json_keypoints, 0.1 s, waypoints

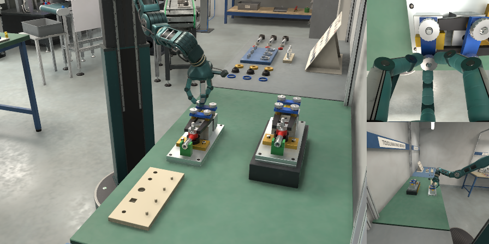R 567 115 129, 0 -2 -100, 31 -95 2, 20, tips 0 -17 151, 17 10 152, -16 9 151. Base. Camera 1832 -442 699, -84 32 -43, 37 93 -2
{"arm": {"points": [567.1, 117.0, 249.0, 560.4, 134.0, 128.7, 572.7, 95.4, 129.4], "thumb": [0.0, -17.1, 151.4], "index": [17.2, 9.9, 151.6], "middle": [-16.2, 9.3, 151.3]}, "base": [0.0, 0.0, 0.000]}

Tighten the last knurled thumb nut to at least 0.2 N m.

{"arm": {"points": [568.7, 117.1, 250.8, 573.7, 129.0, 130.7, 564.9, 104.0, 130.8], "thumb": [0.0, -3.6, 144.6], "index": [-0.7, -0.5, 141.5], "middle": [1.1, -0.7, 141.5]}, "base": [-0.7, 0.0, 0.001]}
